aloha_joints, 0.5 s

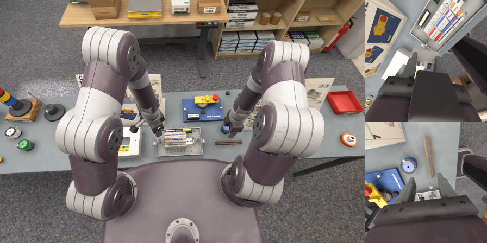R joints 16 24 51 99 -1 6 -103, 339 -267 134, 0 0 -100, -100 3 0, 55. L joints -19 36 17 121 -4 6 -40, 348 91 177, 0 1 -100, -90 -44 0, 44. Torso joints 848. Base. Camera 7 -6 904, 46 -4 -89, -8 -100 0
[-0.334, 0.629, 0.299, 2.115, -0.078, 0.100, -0.707, 0.47, 0.271, 0.414, 0.895, 1.733, -0.011, 0.097, -1.798, 0.59, 0.848, 0.000, 0.000, 0.000]

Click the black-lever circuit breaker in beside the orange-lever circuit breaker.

[-0.709, 0.728, 0.233, 1.902, -0.005, 0.276, -0.788, 0.36, 0.271, 0.415, 0.894, 1.732, -0.006, 0.097, -1.803, 0.59, 0.848, 0.000, 0.000, 0.000]
